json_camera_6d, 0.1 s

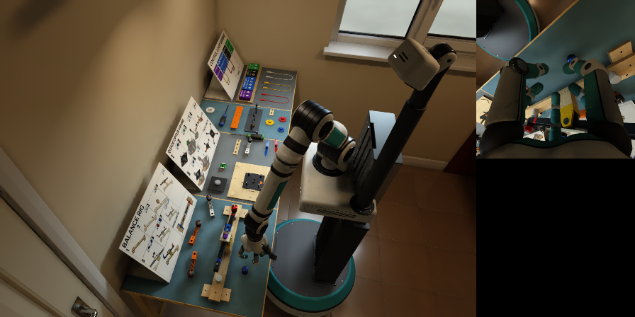R 62 385 1333, -1 65 76, -98 -15 13, 49, tips 0 -32 146, 31 -10 146, 19 27 146, -19 27 146, -31 -10 147. Base. Camera 1378, 1 -65 -76
{"arm": {"position": [0.062, 0.385, 1.333], "rotation": [-0.200, 0.742, -0.640, -0.980, -0.155, 0.126], "gripper": 0.049, "thumb": [0.000, -0.032, 0.146], "index": [0.031, -0.010, 0.146], "middle": [0.019, 0.027, 0.146], "ring": [-0.019, 0.027, 0.146], "little": [-0.031, -0.010, 0.147]}, "base": [0.000, 0.000, 0.000]}

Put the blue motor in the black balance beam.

{"arm": {"position": [0.063, 0.385, 1.333], "rotation": [-0.199, 0.742, -0.640, -0.980, -0.155, 0.126], "gripper": 0.050, "thumb": [0.000, -0.032, 0.146], "index": [0.032, -0.010, 0.146], "middle": [0.019, 0.027, 0.146], "ring": [-0.019, 0.026, 0.147], "little": [-0.031, -0.010, 0.146]}, "base": [0.000, 0.029, 0.000]}
